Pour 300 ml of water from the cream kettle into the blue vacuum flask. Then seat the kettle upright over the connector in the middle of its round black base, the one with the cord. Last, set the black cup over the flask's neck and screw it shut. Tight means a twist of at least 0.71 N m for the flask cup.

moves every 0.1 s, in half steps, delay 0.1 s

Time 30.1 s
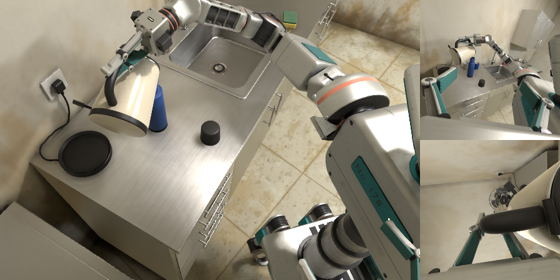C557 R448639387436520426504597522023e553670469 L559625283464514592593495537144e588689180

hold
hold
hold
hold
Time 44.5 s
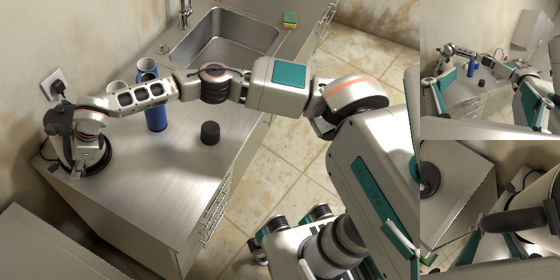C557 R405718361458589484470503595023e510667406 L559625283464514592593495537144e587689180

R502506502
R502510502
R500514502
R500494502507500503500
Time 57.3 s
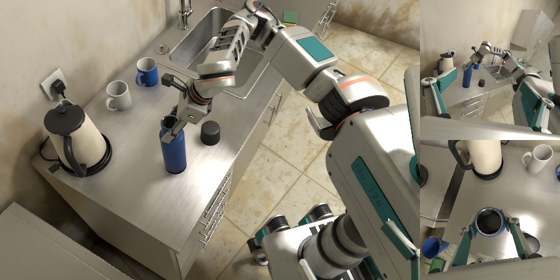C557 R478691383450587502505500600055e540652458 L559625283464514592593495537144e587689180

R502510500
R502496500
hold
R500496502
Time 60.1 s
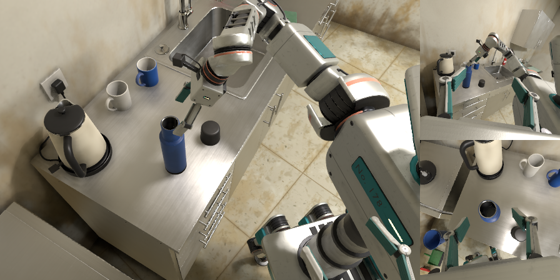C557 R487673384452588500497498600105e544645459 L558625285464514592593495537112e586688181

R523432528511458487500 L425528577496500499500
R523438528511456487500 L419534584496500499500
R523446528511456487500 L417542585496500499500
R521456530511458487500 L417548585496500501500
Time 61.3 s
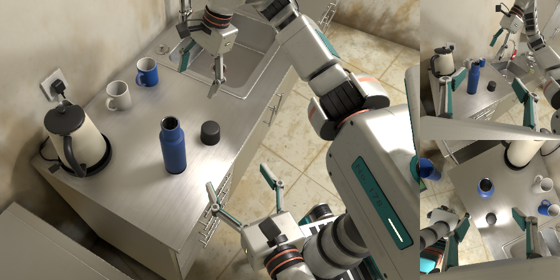C557 R499657399477597490427490568105e554640464 L520652324465522591593498536112e565696206

R523570530511458487500 L440598561496500499500
R523582530511458487500 L440602559
R521594530511456487500 L442602559496498501500
R521602530511456487500 L444604558496498501500
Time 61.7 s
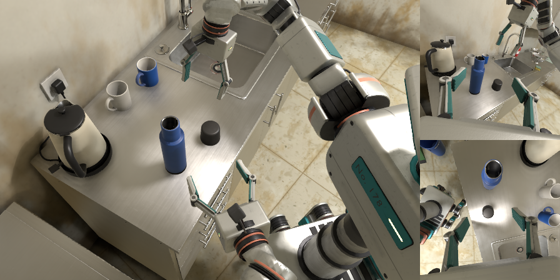C557 R503668404486599492412492547105e556645468 L509669335466524591593498536112e563703215

R523610530511456487500 L445604558
R523616530509458488500 L445606556498500498500e501546557
R521620528510462490500 L447608555498500498500
R518618523508468490500 L449606555496500499500
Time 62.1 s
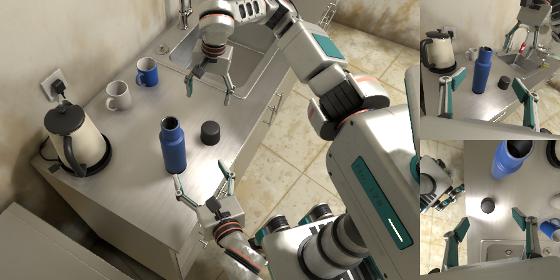C557 R507687409495600496402496521105e559654472 L500687345466525590593499536112e563710224

R514608515505478495500 L451604556
R508592508503488497500 L457598555
R505568505 L465588553
R500544502500498500500 L474574549
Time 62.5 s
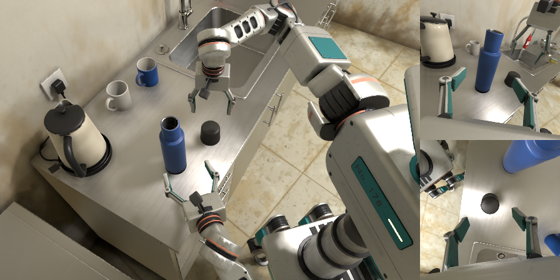C557 R509706412500600500400500506105e563662474 L491705355466527590594500535112e563716234

R500522500 L482552537
L489534525
L492516512
hold
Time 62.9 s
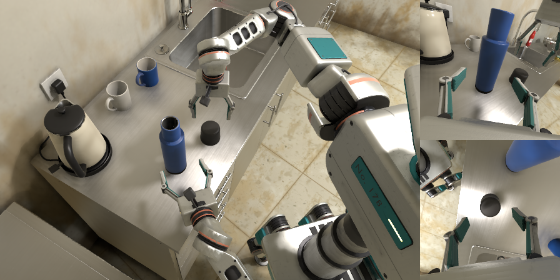C557 R510712412500600500400500505105e564663475 L487715362466527590594499535112e564719242

hold
L500500500
hold
hold
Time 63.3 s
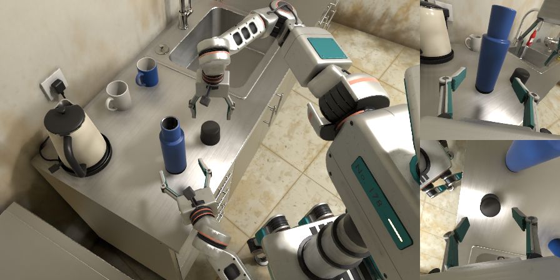C557 R510712412500600500400500505105e564664475 L487716362466527590593500536112e564719243

hold
hold
R500502500
hold
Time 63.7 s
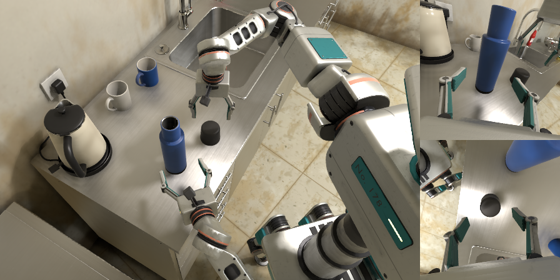C557 R510712412500600500400500505105e564664475 L487716362466527590593500536112e564719243

hold
hold
hold
Le493488489
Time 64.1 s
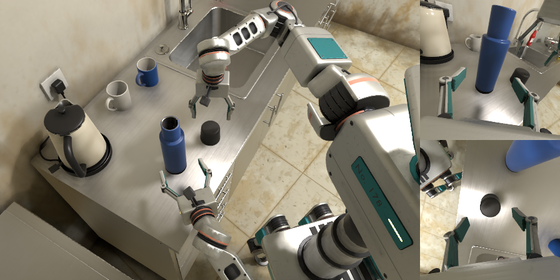C557 R510712412500600500400500505105e564664475 L487716362466527590593500536112e564719242

Le482466475
Le473446463
Le471434462
Le472428465
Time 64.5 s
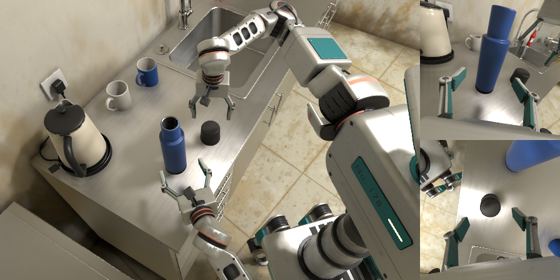C557 R510712412500600500400500505105e564664475 L487716363466527590593500536112e561715239

Le472426469
Le474424475
Le475424481
Le478424486
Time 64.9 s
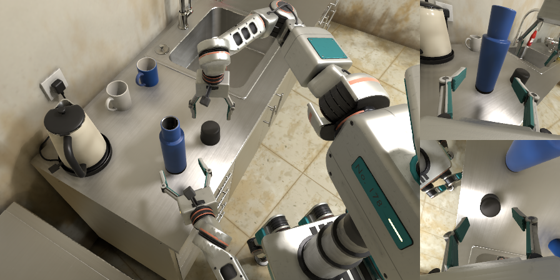C557 R510712412500600500400500505105e564664475 L487716362466527590593500536112e556702234

Le481426490
Le485434495
Le487442499
Le490452502
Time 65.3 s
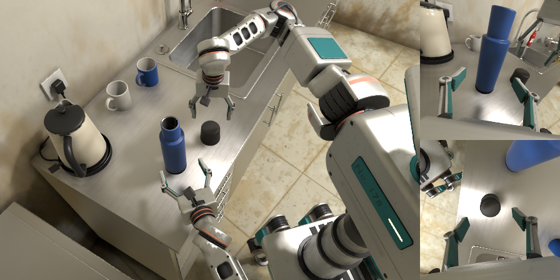C557 R510712412500600500400500505105e564664475 L487716362466527590593500536112e553690232

hold
Le495470503
R498506500 L499502504
R498514500 L496502511
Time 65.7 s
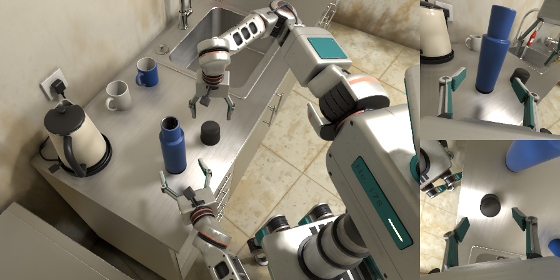C557 R510712412500600500400500505105e564664475 L487716362466527590593499536112e552683232

R500530500 L493508524
R500544500 L488510536
R500556500 L483514543
R500562500 L483516549
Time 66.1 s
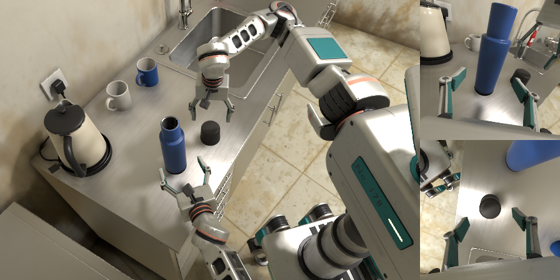C557 R509716412500600500400500505105e564665475 L486717366466527590593499536112e551683236

R500564500 L481516550
R500562500 L481514552
R500562502 L481514550
R500560502 L483514549
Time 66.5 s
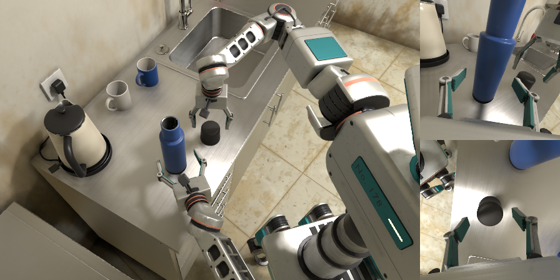C557 R509727412501600500400501505105e565667476 L483720374466527590594499535112e550688246

R500558500 L484514545
R500552500 L485514540
R500540500 L486510530
R500526500 L490508521
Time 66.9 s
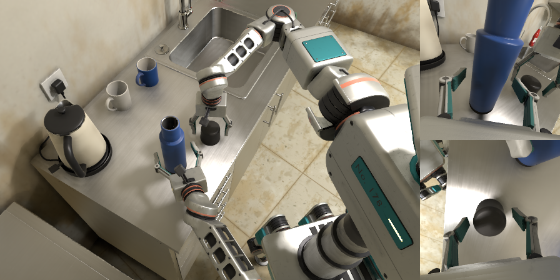C557 R509737412501600500400501505105e565668476 L480722382466527590594499535112e551693256

R500512500
L499502504
hold
hold
